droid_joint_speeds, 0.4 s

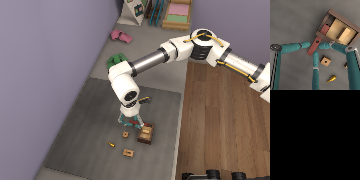R joints 102 41 -99 76 -85 91 133, 620 -218 49, -6 -5 -100, 14 99 -6, 22, tips 0 -20 200, 12 10 198, -12 9 197. Torso joints 280. Camera 548 173 846, 9 -59 -80, -99 -11 -3

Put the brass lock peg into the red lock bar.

[0.02, -0.02, 0.01, -0.04, 0.01, 0.03, -0.02, 0.83, 0.000, -0.002, 0.000, 0.008, 0.002, 0.002, -0.008, 0.002, 0.002, 0.000]
